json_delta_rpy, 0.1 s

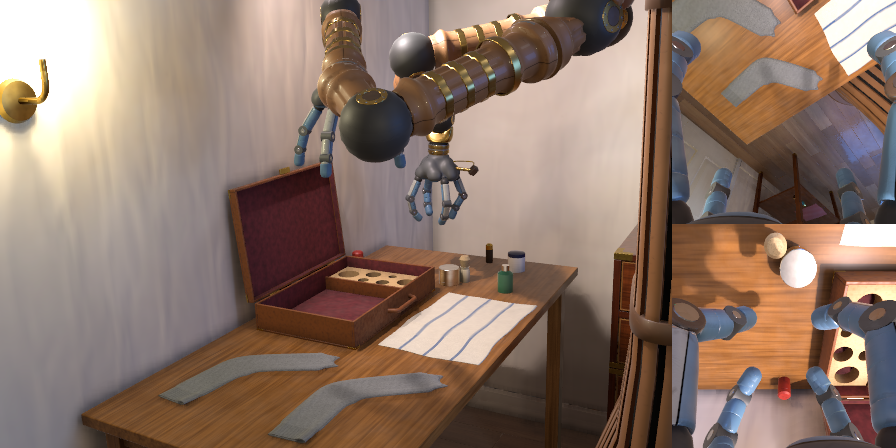R 538 -399 978, 7 0 -100, 80 60 5, 81, tips 0 -50 179, 50 0 179, 0 50 179, -50 0 179. L 530 254 1251, 0 0 -100, 0 -100 0, 195, tips 0 110 179, 110 0 179, 0 -110 179, -110 0 179. Base. Camera -35 1590 1484, 40 -88 -25, -92 -40 -5

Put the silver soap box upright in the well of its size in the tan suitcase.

{"right": {"position": {"x": -19.2, "y": -10.6, "z": 0.4}, "rotation": {"roll": 0.2, "pitch": 0.9, "yaw": 0.0}}}
